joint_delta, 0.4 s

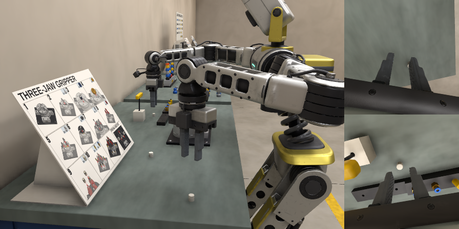R joints 94 47 -97 80 -87 87 34, 519 -287 921, 0 0 -100, -1 -100 0, 30. L joints 111 96 -103 127 -87 97 -89, 295 386 955, 0 0 -100, -86 51 0, 29. Torso joints 380. Base. Camera 242 1135 1257, 13 -96 -26, -99 -13 0

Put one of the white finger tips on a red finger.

R501500500500500501500500 L491564448424440458361503
